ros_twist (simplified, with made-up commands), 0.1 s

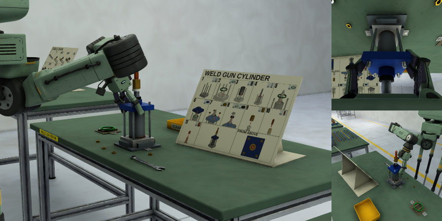R 650 65 135, 50 -1 -87, 2 100 0, 89. Base. Camera -196 -1355 408, 56 81 -17, 82 -57 0

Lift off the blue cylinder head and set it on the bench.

twist: {linear: {x: -0.001, y: -0.001, z: 0.048}, angular: {x: 0.00, y: 0.00, z: 0.00}}
gripper: {position: 0.072}
cmd_vel: {linear: {x: 0.000, y: 0.000}, angular: {z: 0.00}}
